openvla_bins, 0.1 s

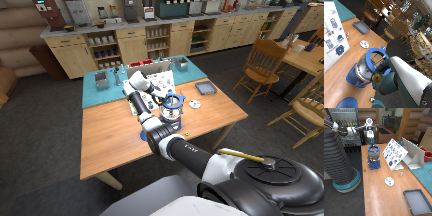R -17 -39 772, 0 67 74, 95 -23 21, 18, tips 15 30 124, 24 63 125, 6 64 125, -10 40 63, -21 39 57. Base. Head -25 48. Camera 839, 0 -67 -75

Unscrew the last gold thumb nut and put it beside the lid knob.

129 128 128 127 100 97 10 128 128 128 128 128 128 128 128 128 128 128 128 128 128 128 128 128 128 128 128
